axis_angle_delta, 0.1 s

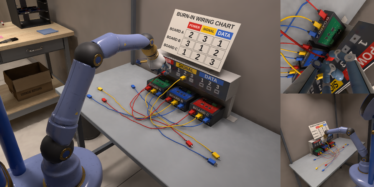R 695 86 1027, 57 4 -82, 82 6 57, 23, tips 0 28 102, 14 5 145, -14 4 144. Base. Camera -133 -618 1569, 59 61 -53, 73 -68 3

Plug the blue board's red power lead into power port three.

position: 0.4 0.0 0.1; rotation: 0.66 0.63 -0.41 1.2; gripper: 0.8; thumb: 0.0 0.0 0.0; index: -1.6 -0.3 -0.8; middle: 1.6 -0.2 -0.8
base: 0.0 0.0 0.0
